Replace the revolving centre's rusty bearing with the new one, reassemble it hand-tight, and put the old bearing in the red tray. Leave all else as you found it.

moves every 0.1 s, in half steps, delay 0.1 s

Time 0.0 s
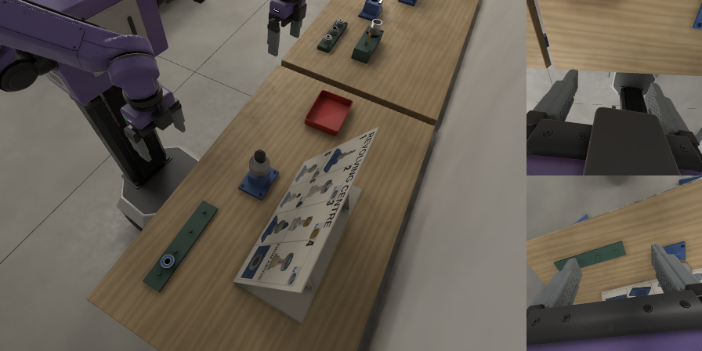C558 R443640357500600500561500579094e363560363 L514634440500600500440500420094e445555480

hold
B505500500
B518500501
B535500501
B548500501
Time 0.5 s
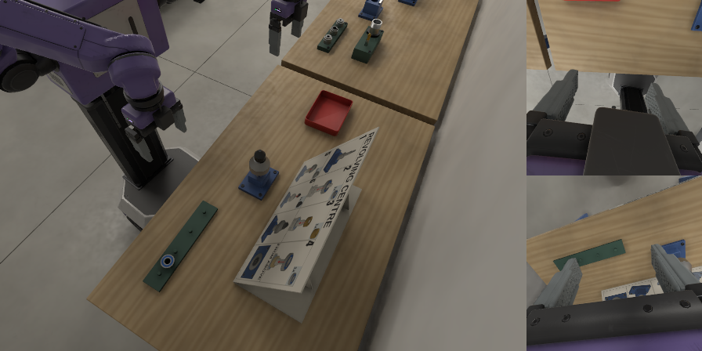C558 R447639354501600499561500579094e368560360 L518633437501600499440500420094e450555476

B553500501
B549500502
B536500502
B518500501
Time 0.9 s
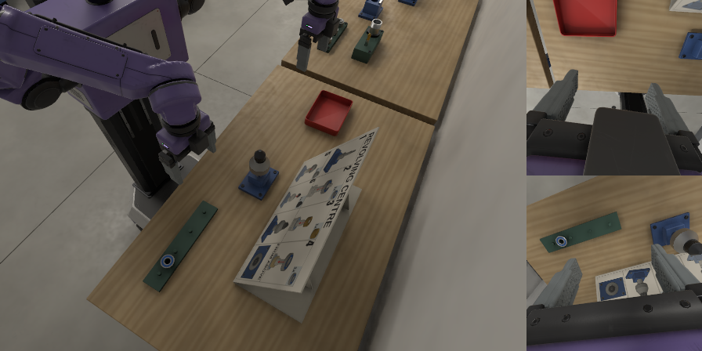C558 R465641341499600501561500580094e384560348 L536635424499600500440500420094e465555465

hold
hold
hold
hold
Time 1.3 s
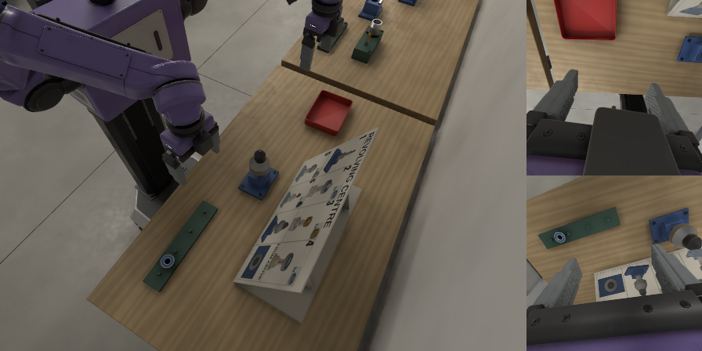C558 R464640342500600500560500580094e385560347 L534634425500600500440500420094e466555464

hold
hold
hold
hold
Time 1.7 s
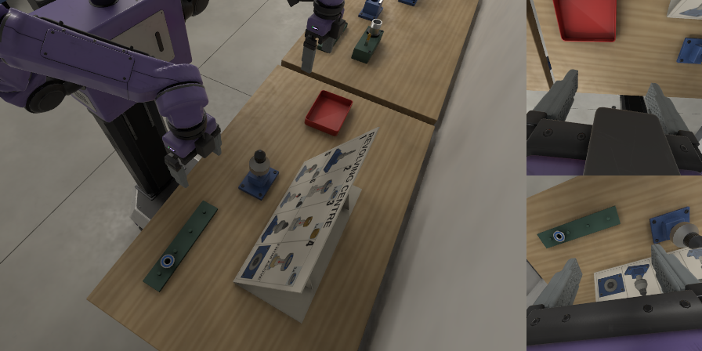C558 R465640341500600500560500580094e385560347 L536634424500600500440500420094e466555464

R514504517500504500460
R536510530500510500460
R564518556500514500460
R581520573500516500490
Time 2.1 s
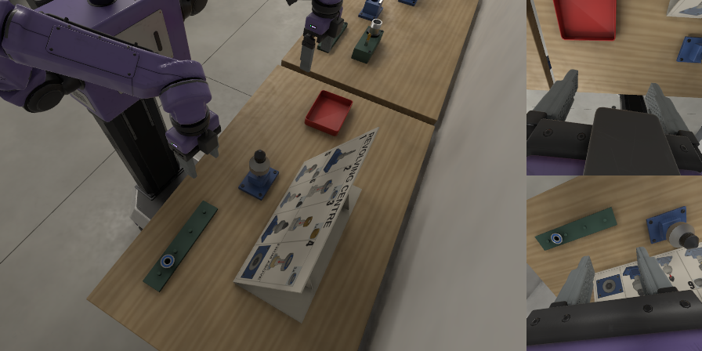C558 R468641344500600500563500578054e387560349 L535634424500600500440500420094e466555464

R594524584499514498500
R598528587499514498500e598524547
R597536585499514498500e596534547
R589542578502516499500
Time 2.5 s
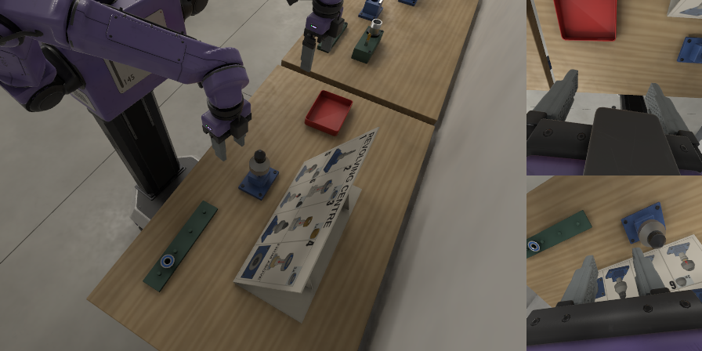C558 R483645357500600499569501572048e402562357 L535634425500600500440500420094e466555464

R566546559502516499500
R541544539501514497500
R517530518499510498500
hold
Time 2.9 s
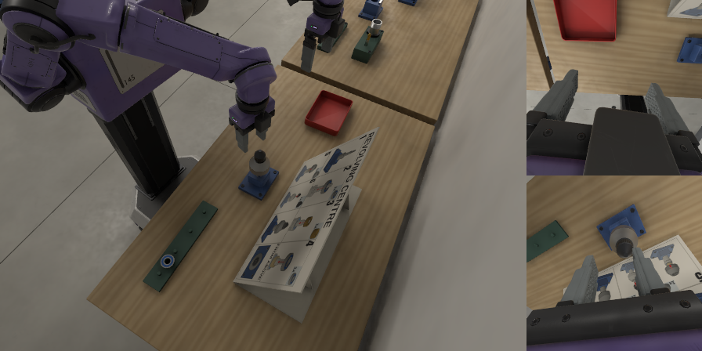C558 R494652367499600500575501566048e415568363 L536634425500600500440500420094e466555464

hold
hold
hold
R513506499502516499500
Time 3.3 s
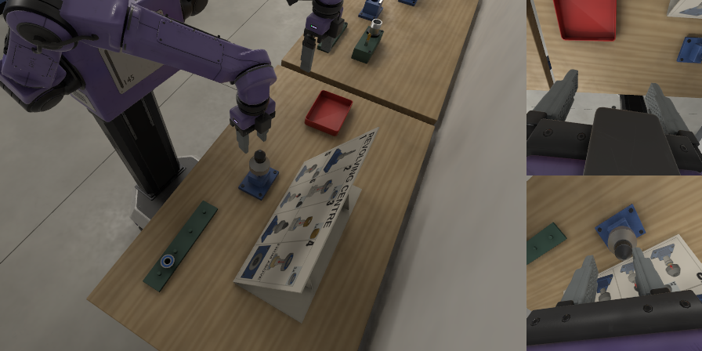C558 R494654367500600499576501565048e416568364 L535634425500600500440500420094e466555464

R525514500502532499500
R529530498502546499500
R524544498500550500500
R513558499500550500500
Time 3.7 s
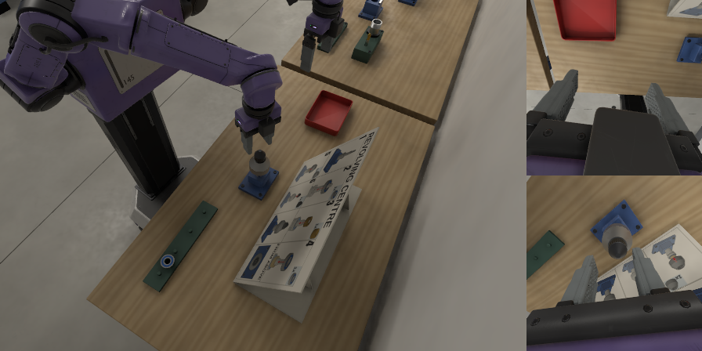C558 R498658367500600500588500547048e420571366 L535634425500600500440500420094e466555464

R505562501500550500500
R501556502500550500500e519518501
R499542503499548498500e513514495
R500524500499534498500
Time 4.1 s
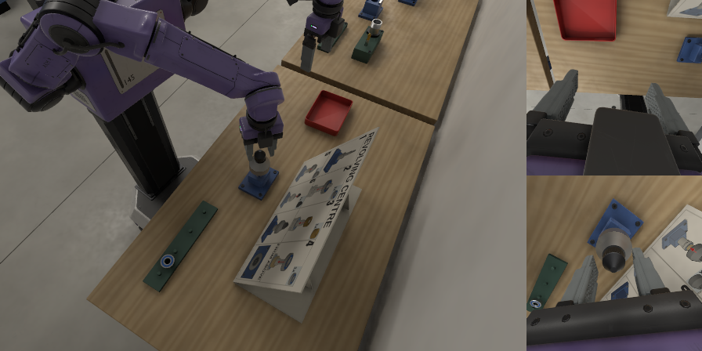C558 R499666367500600500597500523048e423574369 L535634425500600500440500420094e466555464

hold
hold
R500500500500500500460
R500500500500500500460
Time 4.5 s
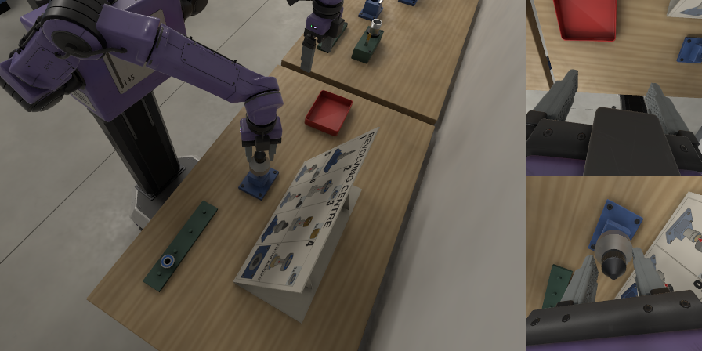C558 R499668367500600500599500511040e424575368 L535634425500600500440500420094e466555464

R500500500500500500461
hold
R502500499500498500500
R502500499500480500500
R500500500500458500500
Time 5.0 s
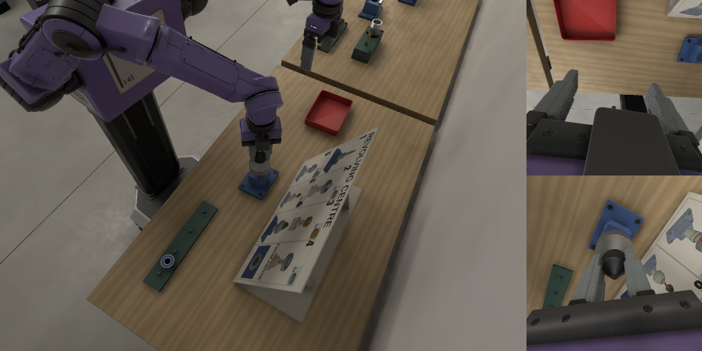C558 R499668367500600500599500512029e424575368 L535634425500600500440500420094e466555464

R502500499500420500500
R502500499500392500500
R503500501500372500500
R503500501500366500500e495524443
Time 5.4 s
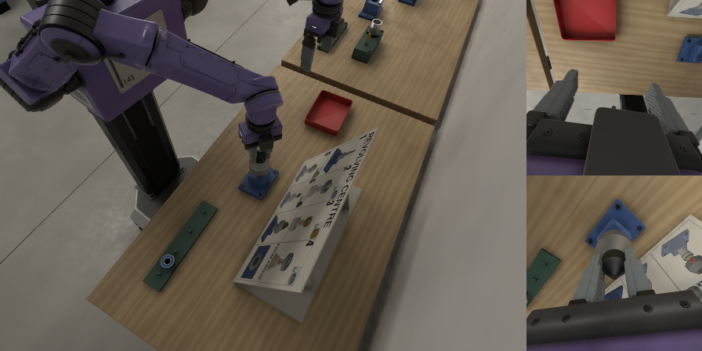C558 R499668367500600500584500554029e423576362 L535634425500600500440500420094e466555464

R503500501500364500500e497528442
R504500502500364500500e497530442
R504500502500364500500e498532448
R504500502500364500500e497534451
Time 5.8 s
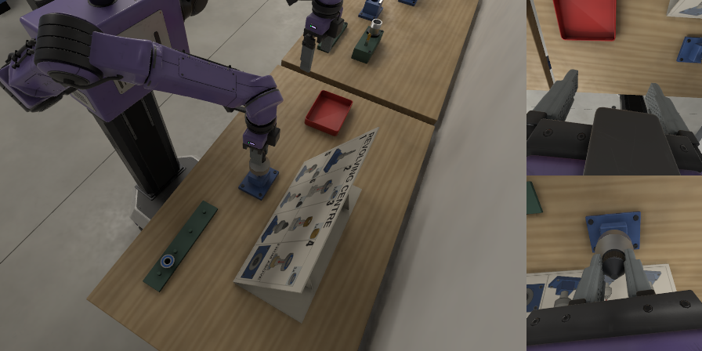C558 R498668367500600500522500598029e422581352 L535634424500600500440500420094e466554464

R504500502500364500500e499538454
R504500502500364500500e499540457
R505500504500364500500e499540459
R505500504500364500500e500542463
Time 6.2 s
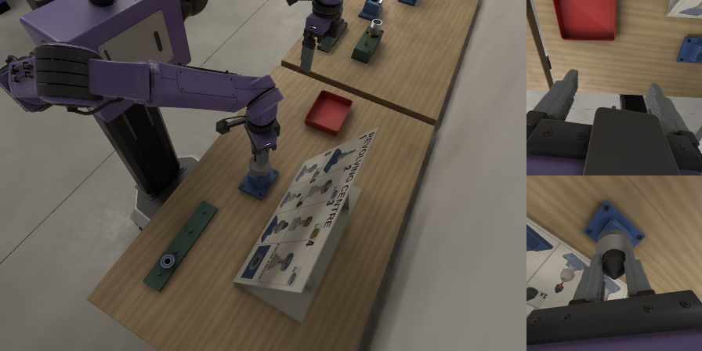C558 R498668367500600500447500585029e422587345 L535634424500600500440500420094e466555464

R503500505500364500500e501542465
R503500505500364500500e500544468
R503500505500364500500e500544468
R501500506500364500500e500544472
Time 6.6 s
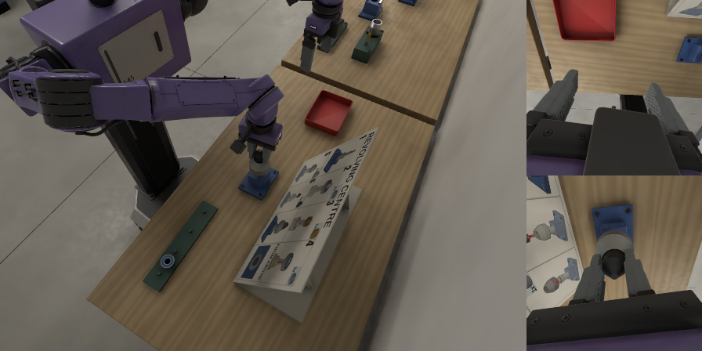C558 R498668367500600499403500522029e422594339 L535634424500600500440500420094e466555464

R501500506500364500500e502546476
R501500506500364500500e501546478
R501500506501364502500e501546481
R501502506501364502500e503546485
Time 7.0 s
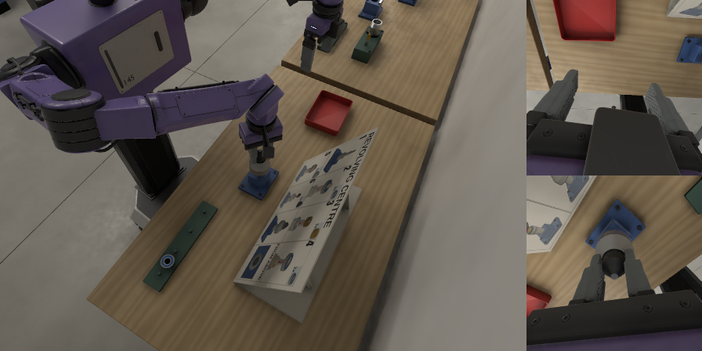C558 R498668367501600499415500447029e422601335 L535634424500600500440500420094e466555464

R500502507501364502500e504546486
R500502507501370502500e503542489
R500502507501406502500e500530493
hold
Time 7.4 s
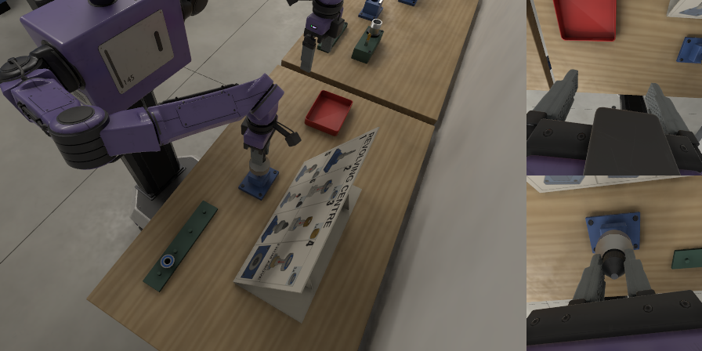C558 R499668367501600500476500403029e422608333 L535634424500600500440500420094e466554464

hold
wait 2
R501500502500500500500
hold
hold
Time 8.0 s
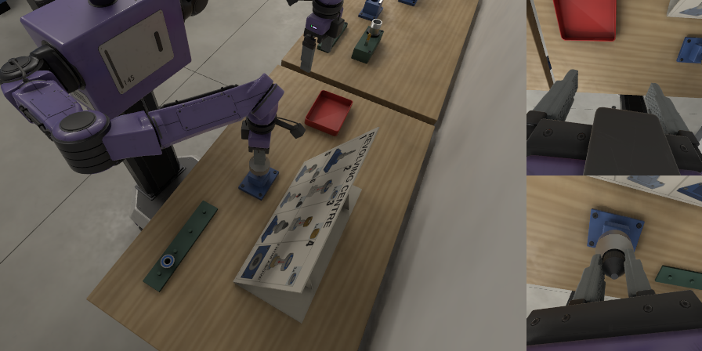C558 R499668367501600500489500401029e422609333 L535634424500600500440500420094e466555464

hold
R500500500
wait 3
R499500503500546500515
R498500504500592500510
R499500503500630500500e498458513
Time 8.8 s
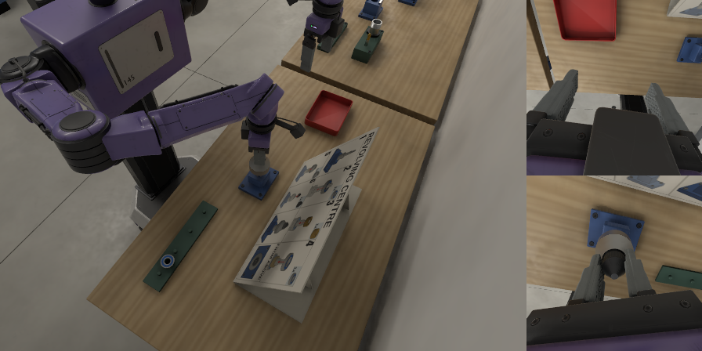C558 R499668367501600500485500401044e422608333 L535634425500600500440500420094e466555464

R498498501500642500500e499458514
R500498500502644499500e498460517
R500498500502644499500e499454522
R500500500500644500500e500454525
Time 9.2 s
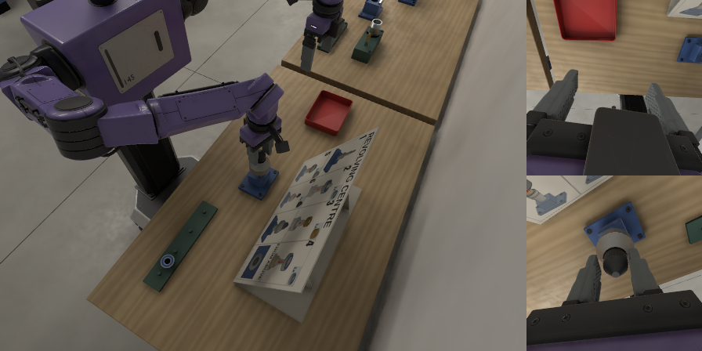C558 R498668368500600500420500440039e422601335 L535634425500600500440500420094e466555464

R500498500501644502500e501454527
R499500498501644502500e501456530
R500500500500642500500e500456532
R499500498500642500500e500456537
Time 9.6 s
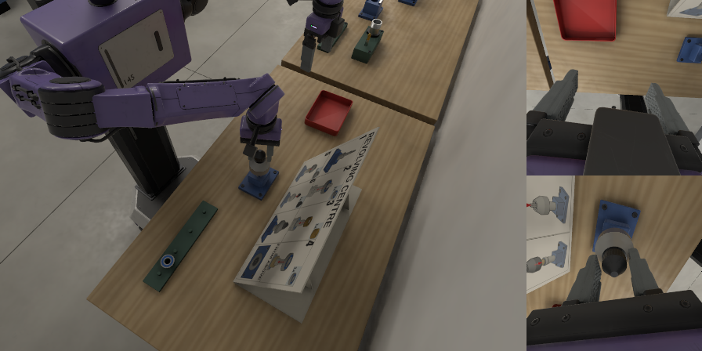C558 R499668368500600500402500520039e422593340 L535634425500600500440500420094e466555464

R500500500500642500500e502456540
R500500500500644500500e501458543
R500500500500644500500e502460545
R500500500500644500500e502464547
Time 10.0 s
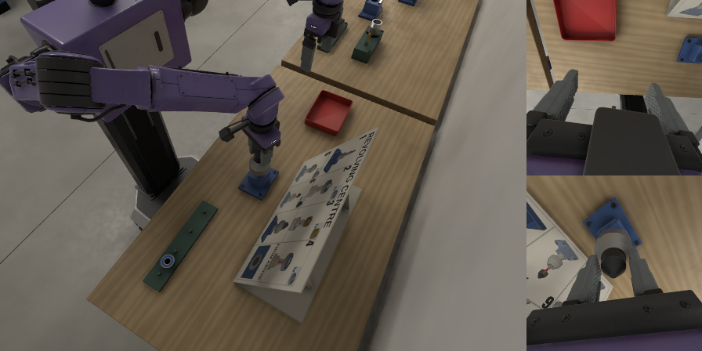C558 R499668368500600500458500591039e422584348 L535634425500600500440500420094e466555464

R499500498500644500500e503466549
R498500501500644500500e502468552
R498498501500644500500
R498498501500642500500
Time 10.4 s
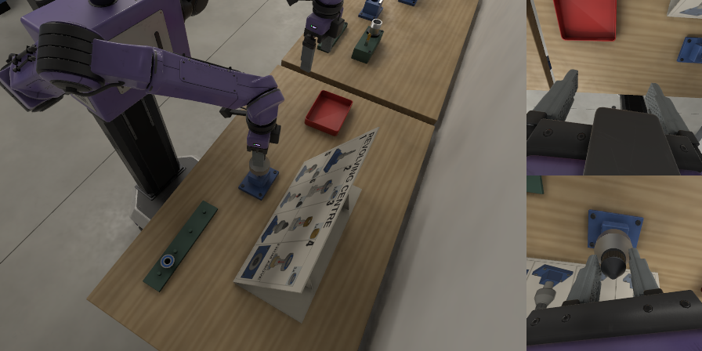C558 R499668367500600500530500596039e423580354 L535634425500600500440500420094e466555464

R500498500502642499500
R500498500502642499500
R500500500500628500461e503488542
R499500498500552500500e500498507
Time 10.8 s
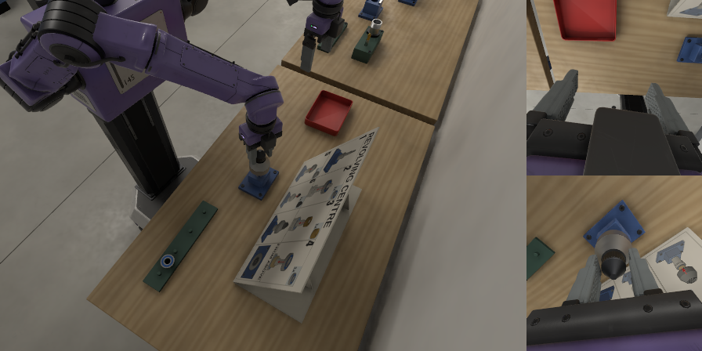C558 R499668367500600500590500543039e423576365 L535634425500600500440500420094e466555464

R500500500500462500500e497508470
R500498500500390500500e494514448
R500498500500362500500e494520441
R502500499500356500500e496524440
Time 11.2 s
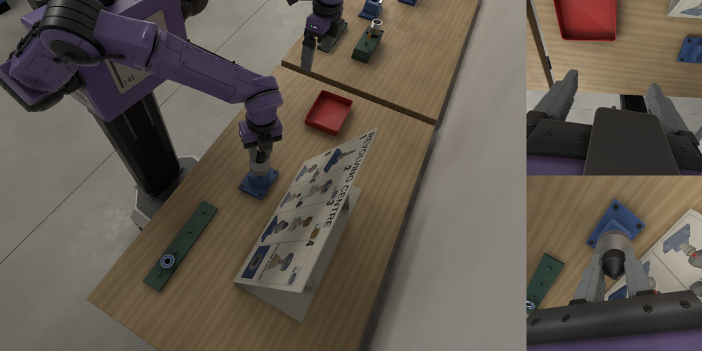C558 R499668367500600500592500540029e423576363 L535634425500600500440500420094e466555464

R503500501500356500500e497530442
R503500501500356500500e496532445
R504500502500356500500e496536449
R504500502500356500500e497538451
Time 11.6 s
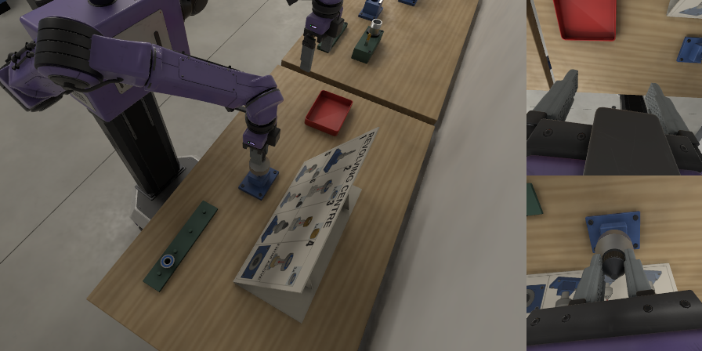C558 R498668367500600500522500598029e422582351 L535634424500600500440500420094e466555464

R504500502500356500500e498540453
R504500502500356500500e499542454
R504500502500356500500e499542459
R502500503500356500500e499544462
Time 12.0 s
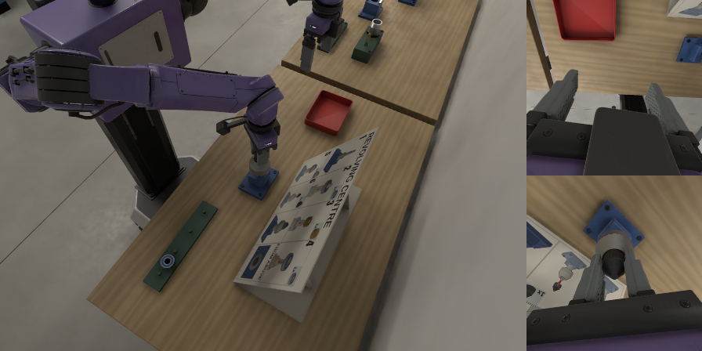C558 R498668367500600500451500587029e422587345 L535634424500600500440500420094e466555464

R502502503500356500500e499546466
R502502503500356500500e500548468
R502502503500356500500e499548470
R502500503500356500500e501548474
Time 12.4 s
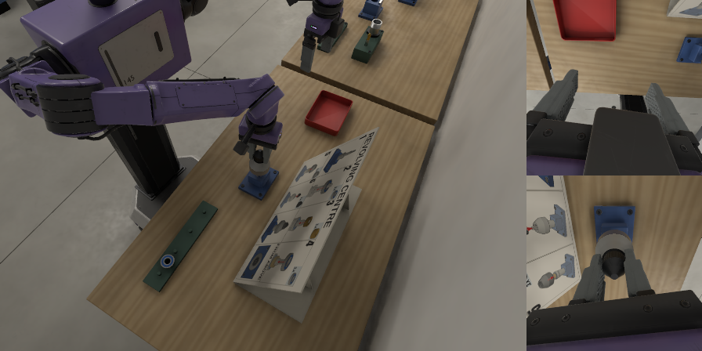C558 R498668367500600499403500522029e422594339 L535634424500600500440500420094e466555464

R502500503500356500500e501548478
R500500504501356502500e502548480
R500500504501356502500e502548483
R500500504501356502500e503548485
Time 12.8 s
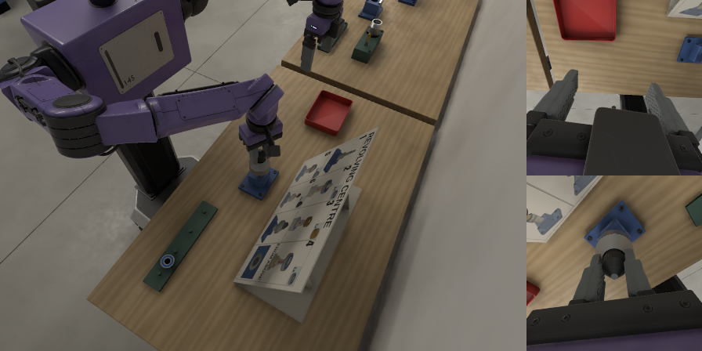C558 R498668367500600499418500443029e422602335 L535634424500600500440500420094e466555464

R499500503500364500500e502546487
R499500503500402500500
R498502501500446500500
hold
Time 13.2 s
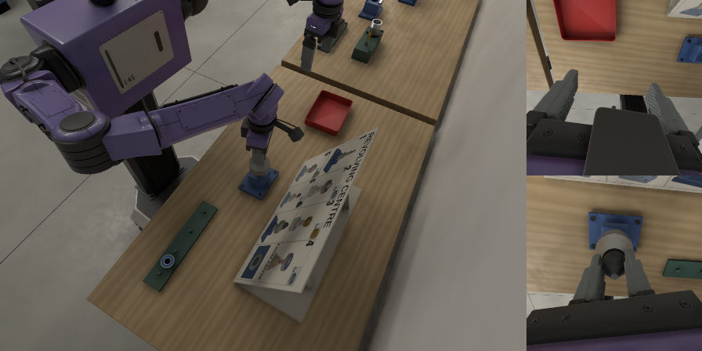C558 R499668367501600500481500402029e422609333 L535634425500600500440500420094e466555464

hold
R498502501
R498502501500508500515
R498500501500548500510
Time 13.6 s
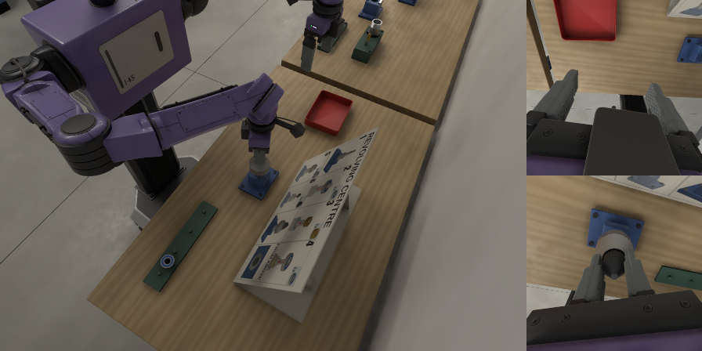C558 R499668367501600500490500401029e422610332 L535634425500600500440500420094e466555464

R501498502500592500500
R501496502500628500500e501458513
R501496502500640500500e500458516
R500498500502644499500e500458516
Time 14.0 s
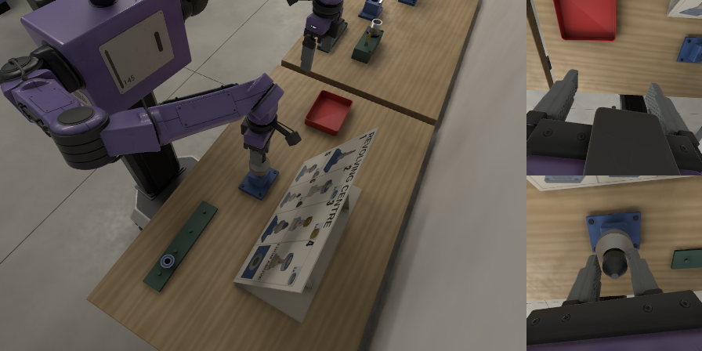C558 R499668367501600500451500413039e422605334 L535634424500600500440500420094e466555464

R500498500502644499500e499454519
R499498498502644499500e499454522
R500498500501642502500e500454525
R500498500500642500500e501456530
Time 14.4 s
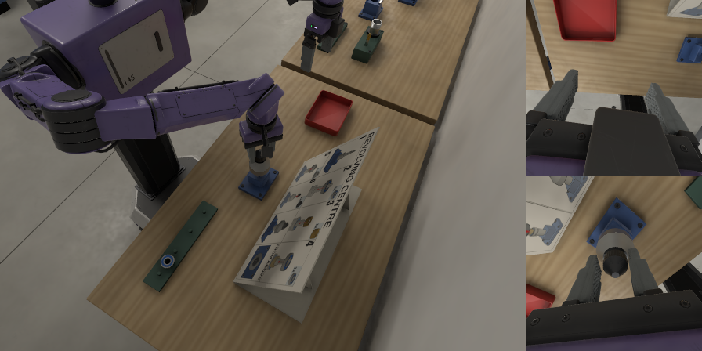C558 R499668367501600500402501478039e422598337 L535634424500600500440500420094e466555464

R502498499500644500500e502454531
R500500500500644500500e501456534
R499500498500644500500e501456538
R500500500500644500500e502458540
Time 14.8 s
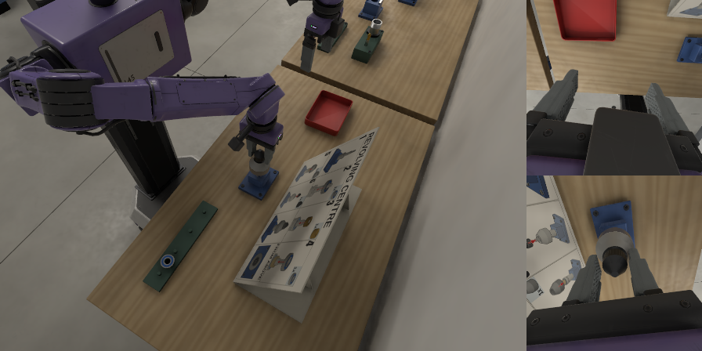C558 R499668367500600500418501558039e422590342 L535634425500600500440500420094e466555464

R500500500500644500500e501460543
R500500500502644499500
R499500498502642499500
R497500499502642499500
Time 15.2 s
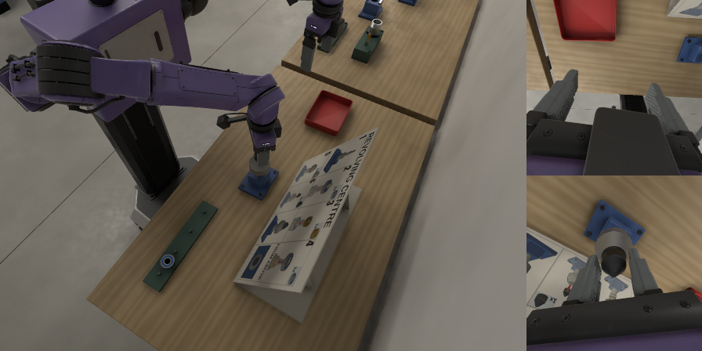C558 R499668367500600500499500600039e422582351 L535634425500600500440500420094e466555464

R498498501500644500500e505470553
R498500501500644500500
R499500503500644500500
R500500500500642500500
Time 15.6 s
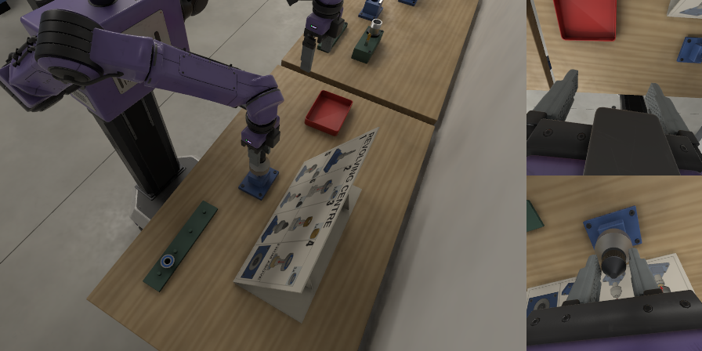C558 R499668367500600500573500568039e423577360 L535634425500600500440500420094e466555464

R502500499500628500461
R502500499500550500500
R500500500500460500500e498506476
R503500501502390499500
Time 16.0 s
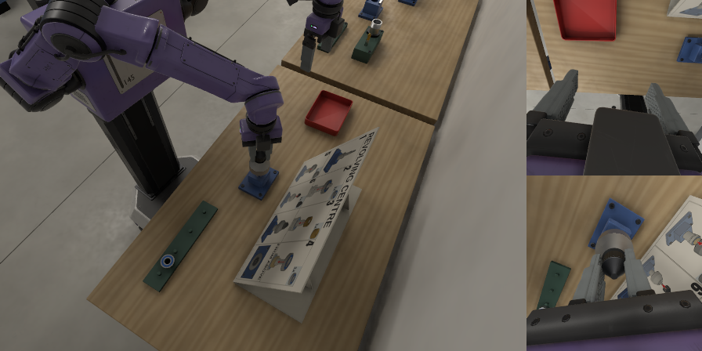C558 R499668367500600500599500516029e424575366 L535634425500600500440500420094e466555464

R503500501502362499500
R503500501500354500500
R503500501500352500500
R503500501500354500500e494534441
